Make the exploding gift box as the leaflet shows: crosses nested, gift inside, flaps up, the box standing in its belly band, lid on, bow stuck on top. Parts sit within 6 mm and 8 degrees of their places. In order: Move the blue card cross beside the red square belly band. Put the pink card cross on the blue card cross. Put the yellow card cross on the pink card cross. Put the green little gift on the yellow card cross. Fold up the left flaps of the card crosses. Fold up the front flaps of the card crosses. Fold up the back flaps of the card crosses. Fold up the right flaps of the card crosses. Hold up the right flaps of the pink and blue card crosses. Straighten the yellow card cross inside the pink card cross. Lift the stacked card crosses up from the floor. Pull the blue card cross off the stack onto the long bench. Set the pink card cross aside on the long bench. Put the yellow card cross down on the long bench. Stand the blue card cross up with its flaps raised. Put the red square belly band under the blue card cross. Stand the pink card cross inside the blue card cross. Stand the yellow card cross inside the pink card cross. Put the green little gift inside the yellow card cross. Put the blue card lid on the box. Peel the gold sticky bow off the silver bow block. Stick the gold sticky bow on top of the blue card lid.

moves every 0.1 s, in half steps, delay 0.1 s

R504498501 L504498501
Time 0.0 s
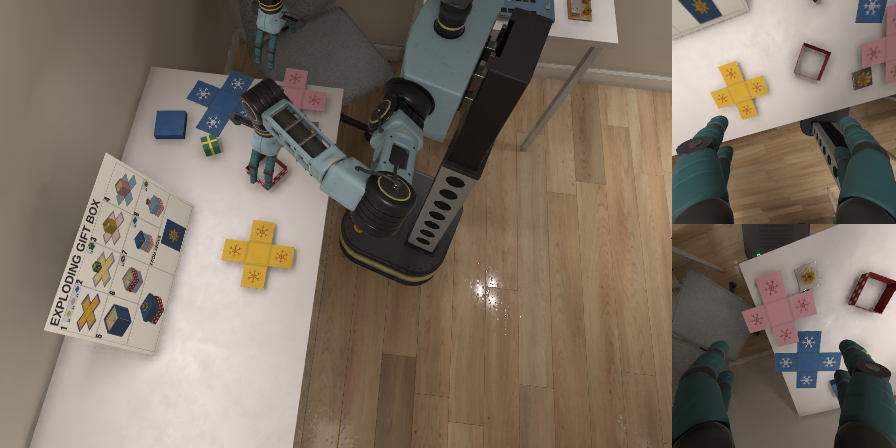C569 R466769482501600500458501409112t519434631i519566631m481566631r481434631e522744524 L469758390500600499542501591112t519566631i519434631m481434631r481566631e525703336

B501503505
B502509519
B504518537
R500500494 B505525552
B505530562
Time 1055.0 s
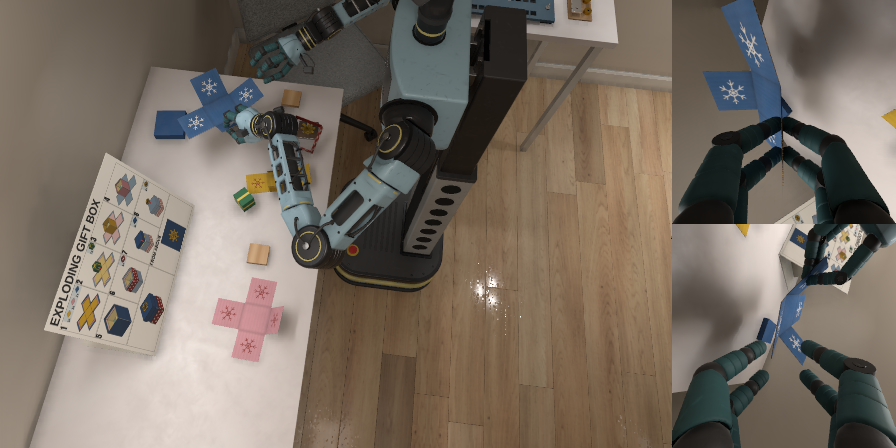C569 R455786472416537459474408470035t519474631i519525631m481525631r481475631e561768541 L439789432437564543536574443000t518503630i519492630m481492629r481504630e496757334

R519514479487518508500 L505498507500482500500
R514510486491514505500 L505498505500488500500
R509506491 L503500504500492500500
hold
hold
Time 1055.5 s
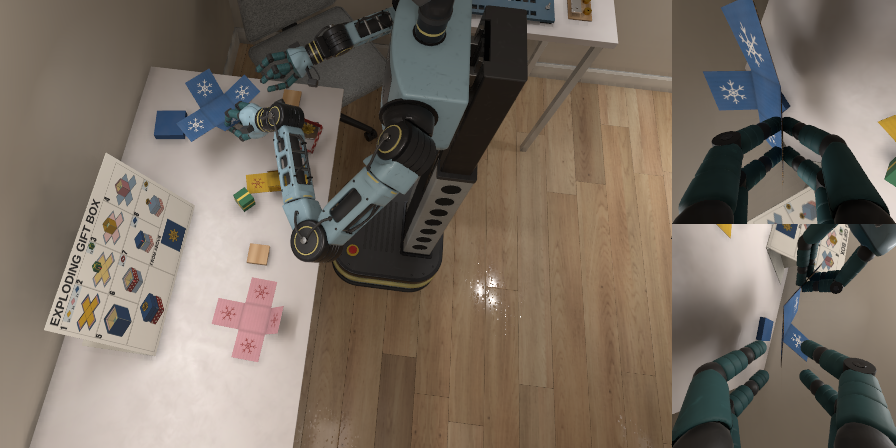C569 R458788468411530466475405480035t519474631i519525631m481525631r481475631e572778527 L439789433433564536542574447000t518503630i519492630m481492629r481504630e495761339

L502498500
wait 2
R495502497
R485504494498500498500
R470510488
R460512485495498497500 Lt501487492i499520489m499516492r499483490
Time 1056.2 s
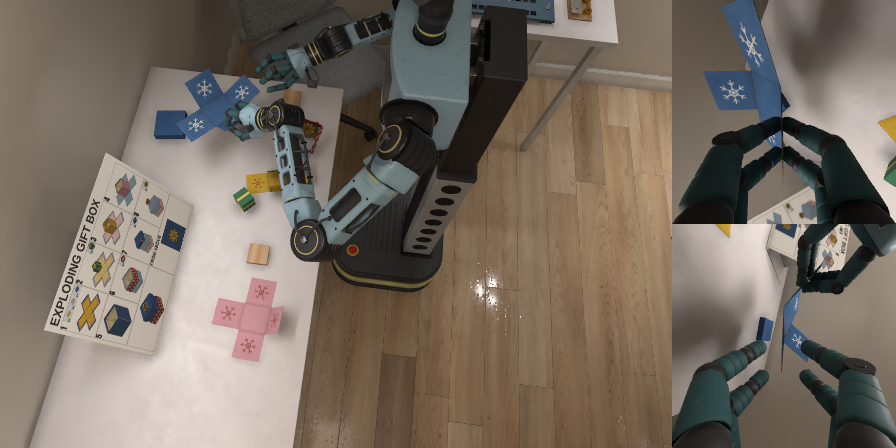C569 R457789468411530466475405481035t519474631i519525631m481525631r481475631e571779526 L439789433433565536542574447000t518503630i519492630m481492629r481504630e495761340

R453514482495498497500
R453514482495498497500
R457514484495500497500
R462514487495500497500
R470510490
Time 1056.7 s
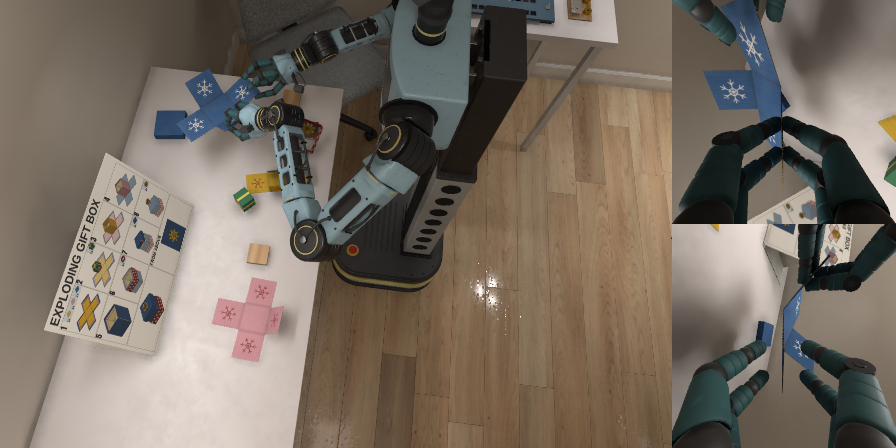C569 R448792464412531465473405483035t519474631i519525631m481525631r481475631e562782523 L439789433433565536542574447000t519503630i519492630m481492629r481504630e495761340

R479506493498498498500
R489502495500498498500
hold
hold
hold
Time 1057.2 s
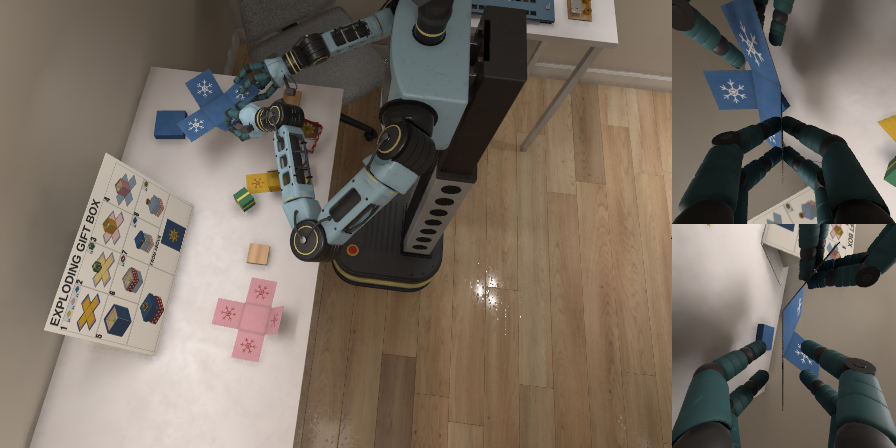C569 R443794463412532464472405485035t519474631i519525631m481525631r481475631e557783522 L439789433433565536542574447000t519503630i519492630m481492629r481504630e495761340

Rt500504501i500496501m500494500r500505500
hold
Rt500505500i500495500m500494500r500506500
Rt500506500i500494500m500494500r500505500
Rt500506500i500494500m500494500r500505500
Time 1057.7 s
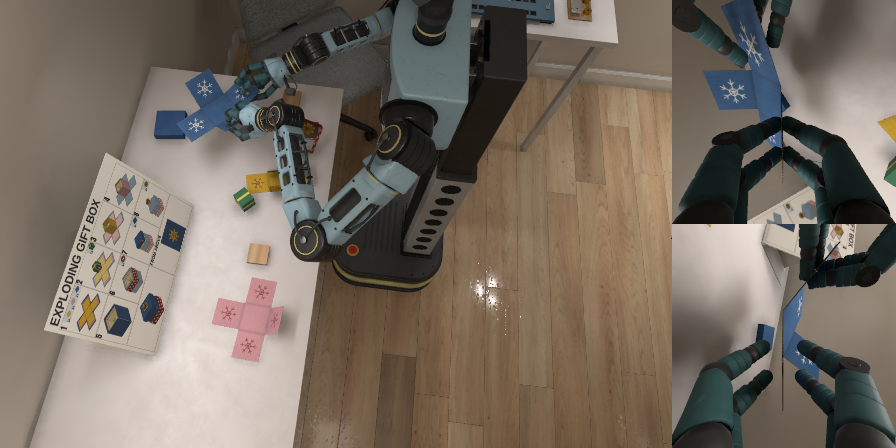C569 R443794463413532464472405485026t519479631i519521631m481520631r481480631e556783522 L439789433433565536542574447000t519503630i519492630m481492629r481504630e495761340

Rt500506500i500495500m500494500r500505500
Rt500506500i500494500m500494500r500505500
Rt500506500i500494500m500494500r500505500
Rt500506500i500494500m500494500r500505500
Rt500506500i500494500m500494500r500505500
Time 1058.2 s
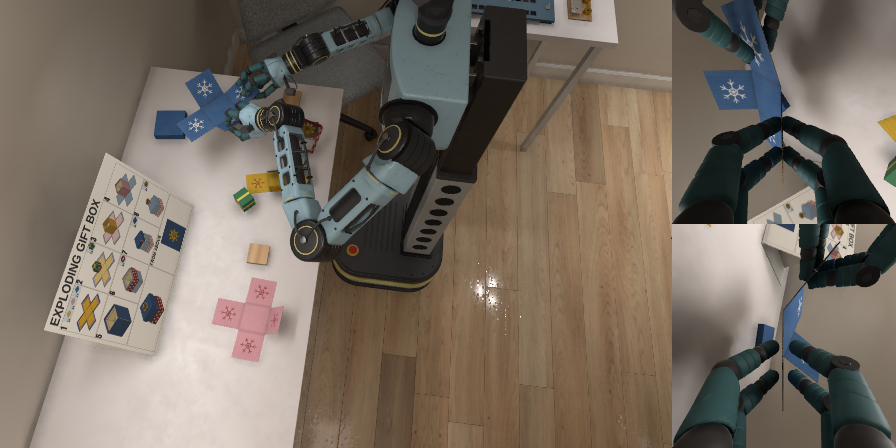C569 R443794463413532464472405485008t519489631i519512631m481511631r481487631e557783522 L439789433433565536542574447000t519503630i519492630m481492629r481504630e495761340

Rt500506500i500494500m500494500r500505500
Ri500494500r500505500
Rt500502499i500498499m500498499r500502499
Rt500507496i500491495m500490495r500509496 Lt500488493i499520489m499516492r499483490
R502500500t500512493i500483490m500482490r500517491
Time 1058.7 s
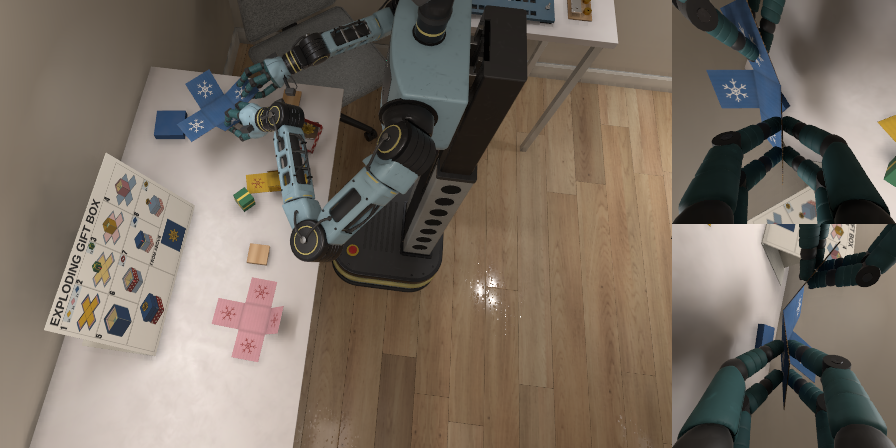C569 R443794463413532464472405485000t519493632i519508632m481506632r481492631e557783522 L439789433433565536542574447000t519503630i519492630m481492629r481504630e495761340

Rt500515492i500478487m500478487r500521488
hold
hold
L500498500495500497500
L498494502489500491500
L495490507480500487500
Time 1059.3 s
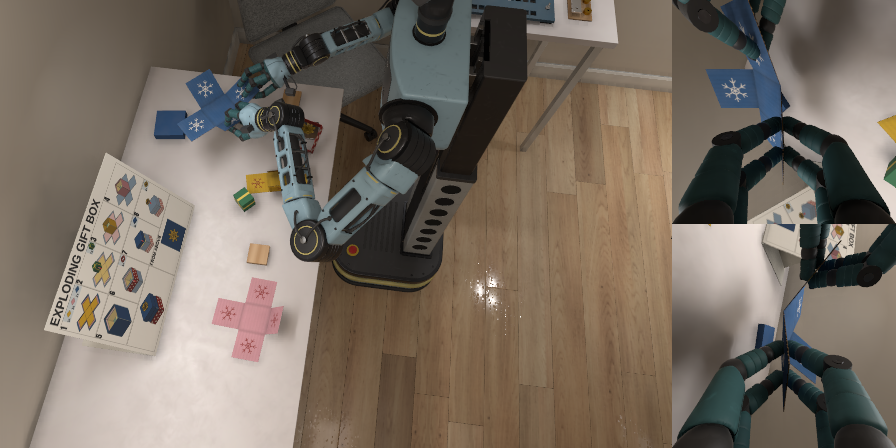C569 R443794463413532464472405485000t519495630i519506631m481505631r481493630e557783522 L439789433433565536543573447000t519503630i519492630m481492629r481504630e495761340

L493486509475500481500
L491486511470500476500
L491484511468500474500
L492484513468500474500
L492486513468500474500
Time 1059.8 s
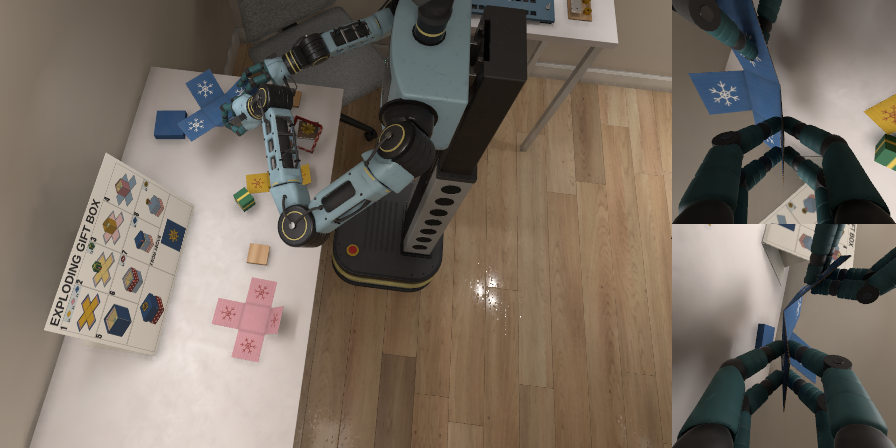C569 R443794463412532464472405485000t519495630i519506631m481505631r481493630e557783522 L438787434443578524551557436000t519503630i519492630m481492629r481504630e487758349

L493486511470500476500
L493488509475500479500
L497490508480500485500
L499494506486500490500
L501496504491500495500
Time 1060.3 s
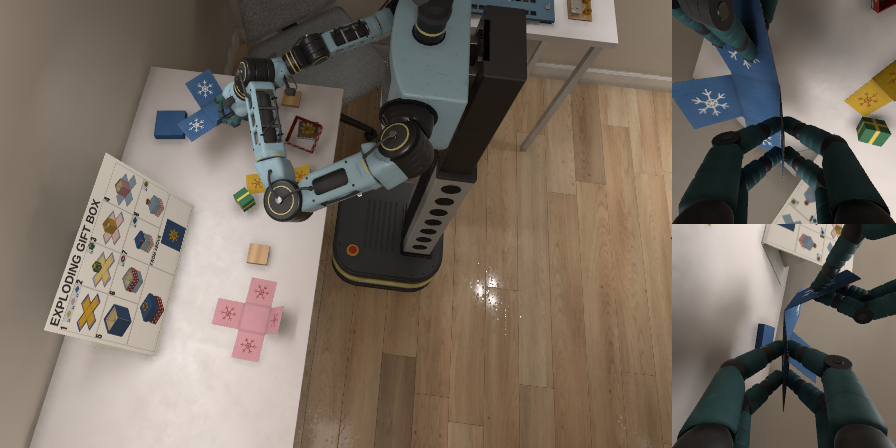C569 R443794463412532464472405485000t519495630i519506631m481505631r481493630e557783522 L436785437457590508559535427000t519503630i519492630m481492629r481504630e480753361

L500498500
hold
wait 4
L502500498
hold
Lt500488494i499520489r499482489
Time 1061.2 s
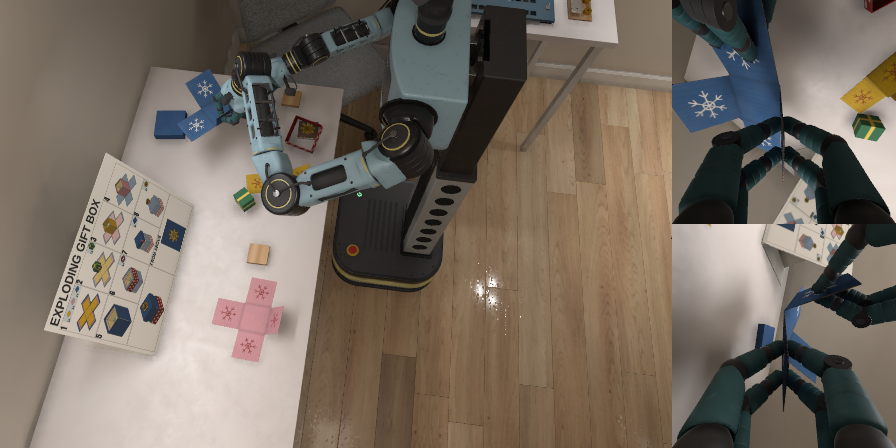C569 R443794463413532464472405485000t519495630i519506631m481505631r481493630e557783522 L436785437459591504559531426000t519503629i519492630m481492629r481504630e479753363

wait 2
Lt500494497i500510495m500508496r500491495
Lt500500499i500499500m500499500r500501500
Lt500502500i500498500m500498500r500502500
Lt500504500i500496500m500496500r500504500
Lt500513500i500490500m500489500r500512500
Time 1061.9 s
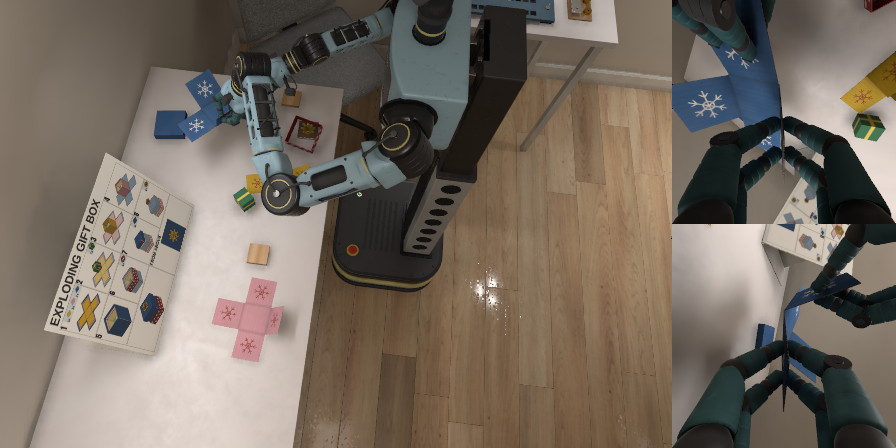C569 R443794463413532464472405485000t519495630i519506631m481505631r481493630e557783522 L436785437459591504559530426000t519505630i519490630m481490629r481506630e479753363

Lt500520501i500481501m500482501r500519500
Li500487501m500487501
Li500493501
Lm500498501r500504500
hold
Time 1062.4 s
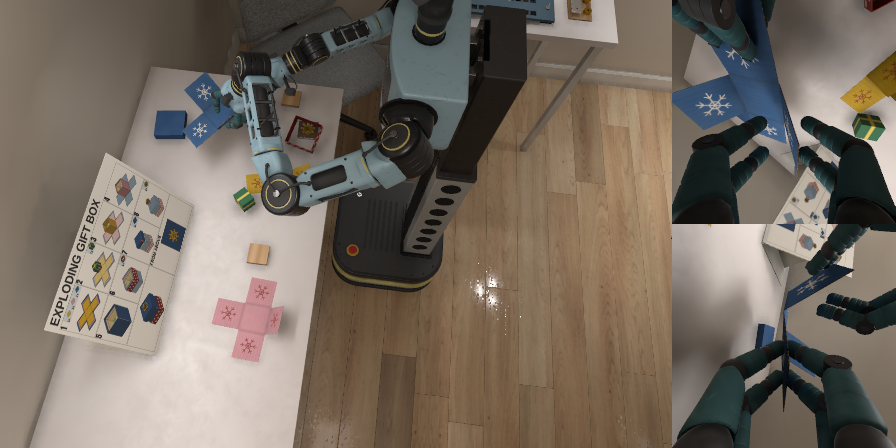C569 R443794463413532464472405485000t519495630i519506631m481505631r481493630e557783522 L436785437459591504559530426035t519525631i519474631m481475630r481525631e479753363

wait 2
L506488497
L512478496
L518462496e492482497
L522450497
L524448497
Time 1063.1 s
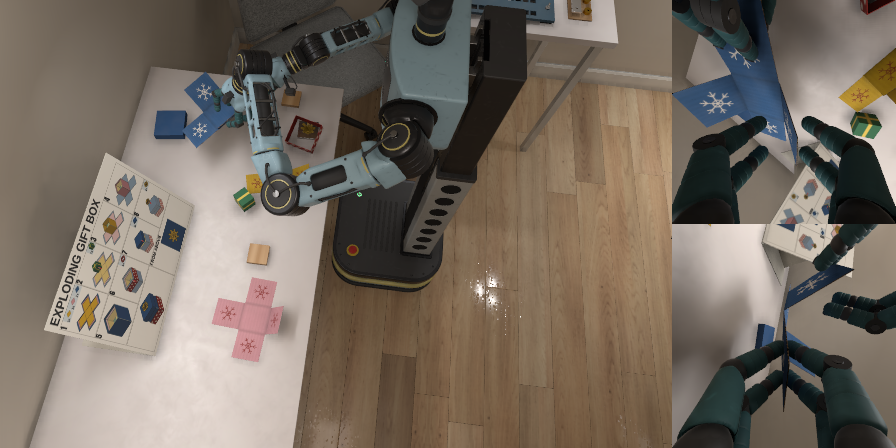C569 R443794463413532464472405485000t519495630i519506631m481505631r481493630e557783522 L437782437459591504559531426035t519526631i519474631m481475631r481525631e478752363

L522452499
L518464500500500498500
L512472500
hold
hold
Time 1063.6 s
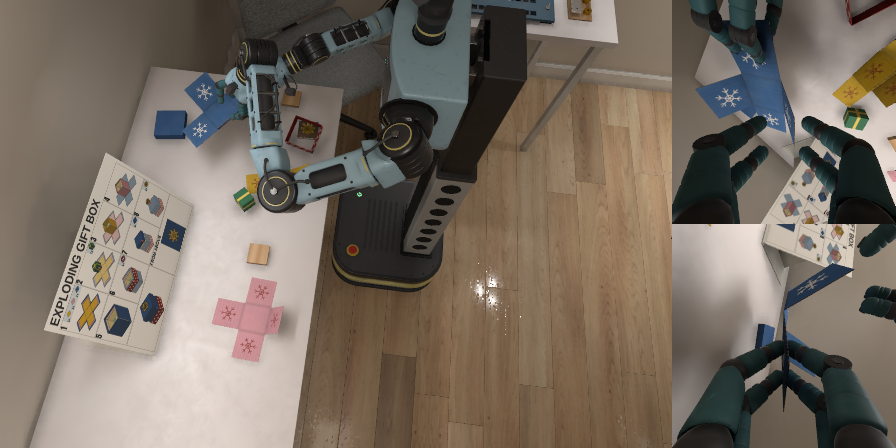C569 R443794463413532464472405485000t519495630i519506631m481505631r481493630e557783522 L441773436459591504559531426035t519526631i519474631m481475631r481525631e477748363

hold
hold
R502498502500498502500 L503500490506504501500t500502501i500498500m500497500r500503501
R501500504498494502500 L505504479513508504500
R501500504499486504500 L507508463521512507500t500502500
R499502506497482506500 L507510451527514508500
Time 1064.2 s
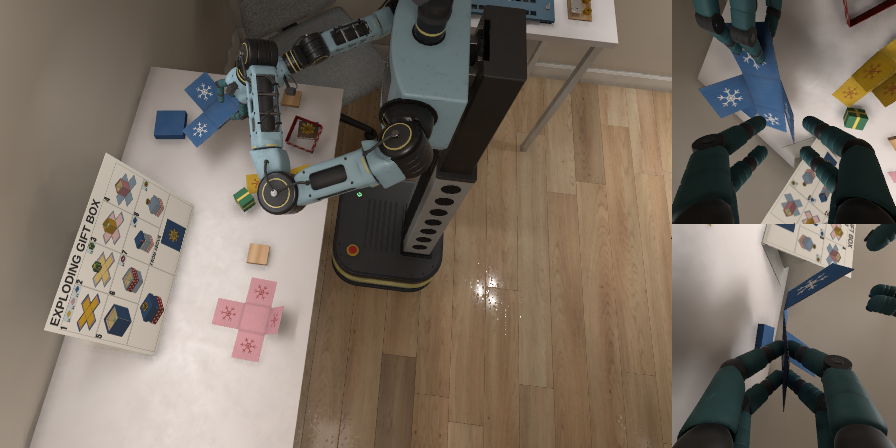C569 R443794463413532463472405484000t519495630i519506631m481505631r481493630e556782523 L441773435459591507558532425038t519527631i519473631m481473631r481527631e477749361

R499500508497480508500t500513493i500478487m500478487r500519489 L508512442531516508500r500501500
R500502512497480506500 L508512440534518510500
R499500510497478506500 L508512440534520510500
R498502512497478506500 L508512442534520512500
R497500510497478508500 L508512442534520510500
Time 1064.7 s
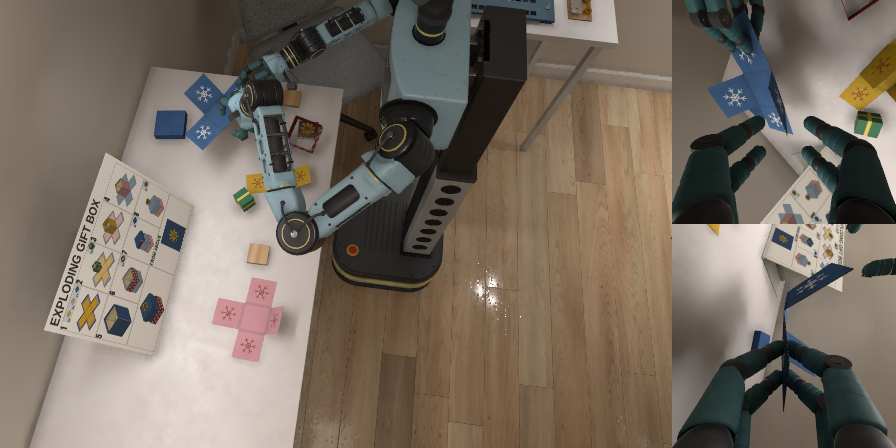C569 R443794465417527451479404483000t519495630i519506631m481505631r481493630e552775534 L442775425456584531547552428039t519528631i519472631m481472631r481528631e489753339

R498500512497478508500 L509514444534518510500
R497500510497478506500 L509514444534518510500
R498500512497478506500 L509514444534518512500
R498502512497478506500 L507514447534520512500
R498502514497478506500 L504516453534520512500
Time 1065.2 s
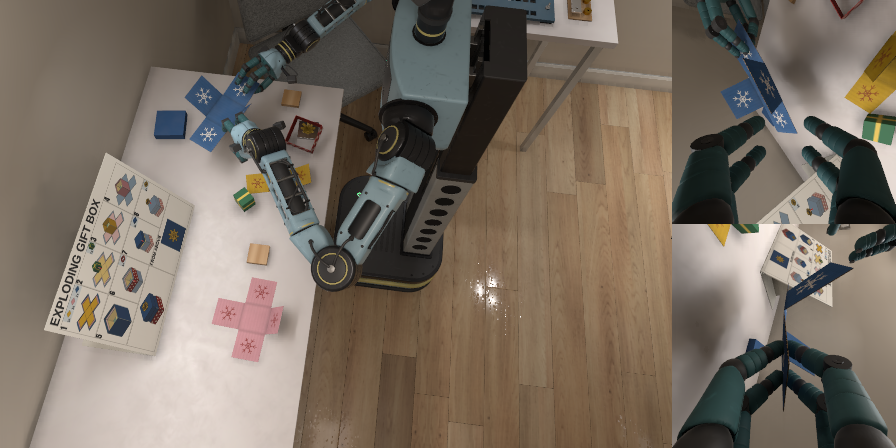C569 R442794466425521438487402483000t519495630i519506631m481505631r481493630e544764544 L444778414456570556534571438039t519528631i519472631m481472631r481528631e507747319

R496502513495478505500 L498520468536520509500
R496502513494480503500 L491526481536518509500
R493502511494480503500 L486530490534518510500
R495504507494478501500 L483534494534516512500
R495502505494478501500 L483534496534516512500
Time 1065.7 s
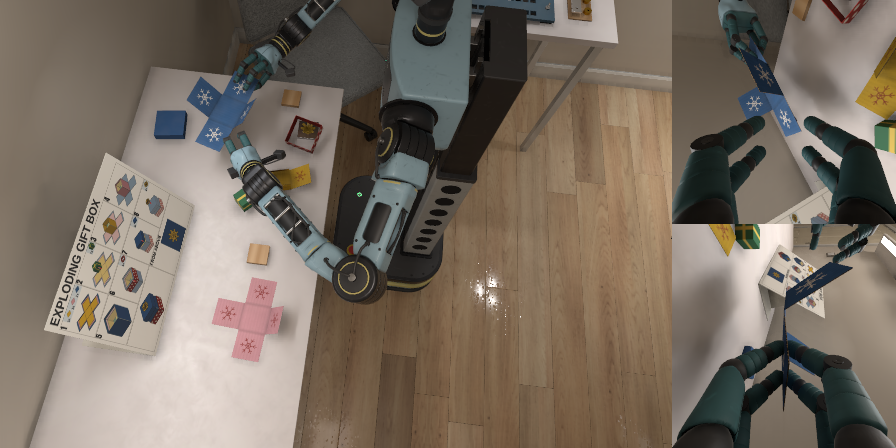C569 R441795469434516427493401485000t519495630i519506631m481505631r481493630e534753549 L443782408462551577521586453039t519528631i519472631m481472631r481528631e516741312

R495502505494476501500 L483534496534518512500
R495502507494478503500 L485532496534518512500
R495504507494478503500 L486532498536518511500e513592549
R495504507494478503500 L488532498536518511500
R495504505494478501500 L488532500536518511500
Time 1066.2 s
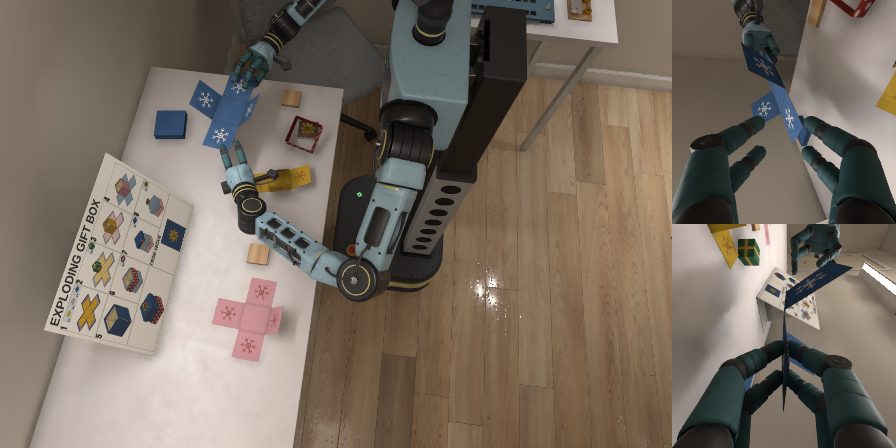C569 R440795470446512417496401488000t519495630i519506631m481505631r481493630e527749548 L440789408469529591509596473039t519528631i519472631m481472631r481528631e519756318

R497502505494480501500t500512494 L488530500532516512500
R497500505496482501500 L490526499528514510500
R498500502496486503500 L494520499521510507500
R498500502 L496514501515508504500
R500500500498494500500 L498508500508504503500
